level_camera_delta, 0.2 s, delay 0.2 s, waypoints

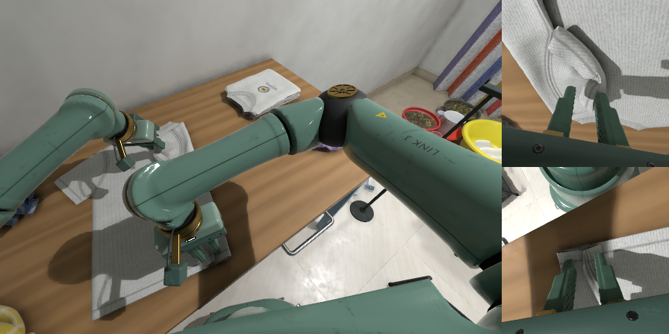R -87 450 99, 19 97 -16, -92 11 -38, 24. L -272 440 385, 13 90 42, -99 13 3, 24. Base. Head -10 55. Camera 1279, 0 82 57, 100 0 0

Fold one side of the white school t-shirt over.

R510499504490500524500 L528500502484487526500 B500500500
